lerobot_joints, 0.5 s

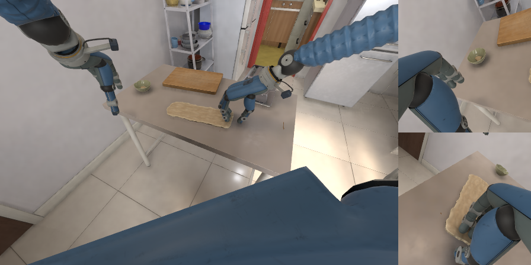R joints 148 56 8 119 -42 -19 -45, 549 -361 28, 1 0 -100, 60 80 1, 34, tips 26 44 198, 37 104 199, 7 104 199, -22 106 194. L joints 154 -16 4 110 30 -7 -14, 697 135 167, 0 0 -100, -100 0 0, 154, tips 26 17 196, 37 -167 198, 7 -168 200, -22 -169 194. Torso joints 100. Camera 92 -28 522, 63 -21 -74, -32 -95 0
{"right_j1.pos": 147.9, "right_j2.pos": 55.7, "right_j3.pos": 7.8, "right_j4.pos": 118.5, "right_j5.pos": -42.2, "right_j6.pos": -19.1, "right_j7.pos": -44.9, "right_grip.pos": 22, "right_thumb_x.pos": 26.2, "right_thumb_y.pos": 44.2, "right_thumb_z.pos": 197.9, "right_index_x.pos": 37.1, "right_index_y.pos": 104.4, "right_index_z.pos": 199.3, "right_middle_x.pos": 7.2, "right_middle_y.pos": 104.2, "right_middle_z.pos": 199.3, "right_ring_x.pos": -21.8, "right_ring_y.pos": 105.9, "right_ring_z.pos": 193.7, "left_j1.pos": 154.0, "left_j2.pos": -16.1, "left_j3.pos": 4.3, "left_j4.pos": 110.0, "left_j5.pos": 30.3, "left_j6.pos": -6.6, "left_j7.pos": -13.9, "left_grip.pos": 100, "left_thumb_x.pos": 26.4, "left_thumb_y.pos": 17.3, "left_thumb_z.pos": 196.4, "left_index_x.pos": 37.1, "left_index_y.pos": -167.1, "left_index_z.pos": 198.5, "left_middle_x.pos": 7.1, "left_middle_y.pos": -167.7, "left_middle_z.pos": 199.6, "left_ring_x.pos": -22.1, "left_ring_y.pos": -168.5, "left_ring_z.pos": 193.7, "t1.pos": 99.9}

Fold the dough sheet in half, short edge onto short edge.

{"right_j1.pos": 147.7, "right_j2.pos": 52.1, "right_j3.pos": 11.4, "right_j4.pos": 117.7, "right_j5.pos": -41.1, "right_j6.pos": -20.4, "right_j7.pos": -41.2, "right_grip.pos": 26, "right_thumb_x.pos": 26.2, "right_thumb_y.pos": 41.0, "right_thumb_z.pos": 197.9, "right_index_x.pos": 37.1, "right_index_y.pos": 108.5, "right_index_z.pos": 200.1, "right_middle_x.pos": 7.1, "right_middle_y.pos": 108.7, "right_middle_z.pos": 199.9, "right_ring_x.pos": -21.8, "right_ring_y.pos": 110.2, "right_ring_z.pos": 193.7, "left_j1.pos": 154.1, "left_j2.pos": -16.0, "left_j3.pos": 4.2, "left_j4.pos": 110.0, "left_j5.pos": 30.3, "left_j6.pos": -6.7, "left_j7.pos": -13.9, "left_grip.pos": 100, "left_thumb_x.pos": 26.4, "left_thumb_y.pos": 17.3, "left_thumb_z.pos": 196.4, "left_index_x.pos": 37.1, "left_index_y.pos": -167.1, "left_index_z.pos": 198.5, "left_middle_x.pos": 7.1, "left_middle_y.pos": -167.7, "left_middle_z.pos": 199.6, "left_ring_x.pos": -22.1, "left_ring_y.pos": -168.5, "left_ring_z.pos": 193.7, "t1.pos": 98.9}
